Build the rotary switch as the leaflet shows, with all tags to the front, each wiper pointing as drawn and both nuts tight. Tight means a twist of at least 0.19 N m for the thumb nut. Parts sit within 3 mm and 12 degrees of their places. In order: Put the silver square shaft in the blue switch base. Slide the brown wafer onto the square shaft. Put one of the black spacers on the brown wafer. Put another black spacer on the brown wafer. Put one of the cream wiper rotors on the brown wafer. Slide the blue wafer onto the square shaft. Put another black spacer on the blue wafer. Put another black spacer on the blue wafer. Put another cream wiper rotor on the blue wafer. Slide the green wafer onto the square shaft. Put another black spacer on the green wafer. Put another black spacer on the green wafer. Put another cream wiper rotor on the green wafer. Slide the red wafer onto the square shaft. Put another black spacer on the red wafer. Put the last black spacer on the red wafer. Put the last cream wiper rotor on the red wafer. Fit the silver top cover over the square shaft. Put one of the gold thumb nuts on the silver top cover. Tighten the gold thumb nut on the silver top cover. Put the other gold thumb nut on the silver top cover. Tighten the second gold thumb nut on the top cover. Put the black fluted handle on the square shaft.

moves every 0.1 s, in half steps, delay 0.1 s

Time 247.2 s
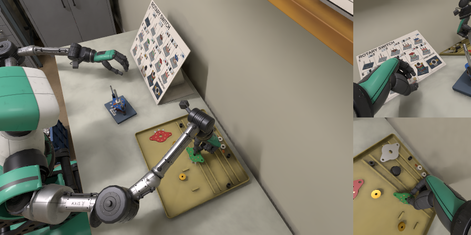C555 R527689344469592474579540547000t516538624i516556626m507545563r490543556l479541551e466659288 L443683444564575484423563486020t515470624i521436625m504435625r488435622l473433609e310674459

Rt500492500i499509499m500499504r500499502l500500502
Rt500486500i499513499r500498506l500499503
Rt499482500i499517499m500499508l501498506
Rt499481500i499518500m500500505r500499503l500499504
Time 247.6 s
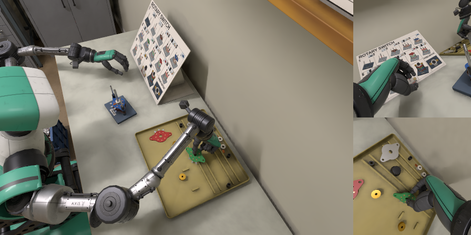C555 R527689344469592474579540547008t516531624i516563625m507544566r490541558l478541552e466659288 L443683444564575484423563486020t515470624i521436625m504435625r488435622l473433609e310674459

Rt499481500i500518500m500500504r500500502
Rt500481500i500518500m500500504r500500502l500500502
Rt500481500i500517500
Rt500486500i500513500r500500502
